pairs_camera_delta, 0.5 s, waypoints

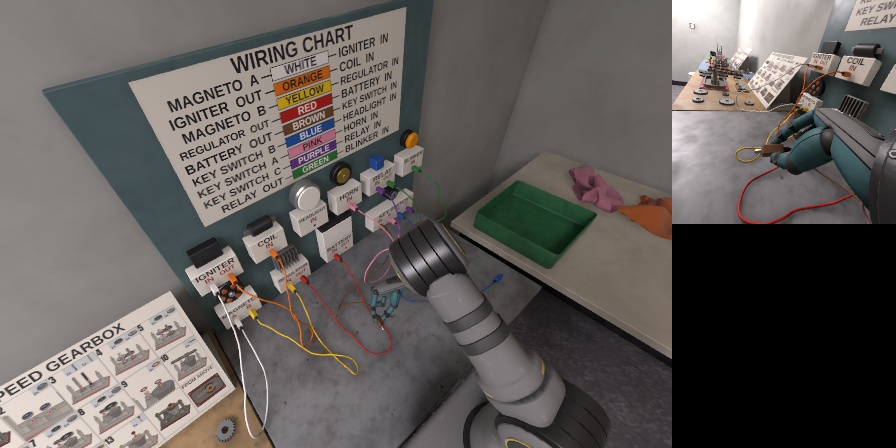R 105 226 739, -21 96 19, -98 -21 -1, 0, tips 11 30 104, 20 48 105, 5 38 53. Base. Camera 800, -8 -72 -69

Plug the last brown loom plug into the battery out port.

position x=-35 y=-30 z=+30 rotation rx=+5.9 ry=+15.9 rz=+32.4 thumb thumb_x=+7 thumb_y=+18 thumb_z=-7 index index_x=-3 index_y=-18 index_z=-8 middle middle_x=+0 middle_y=+0 middle_z=+0
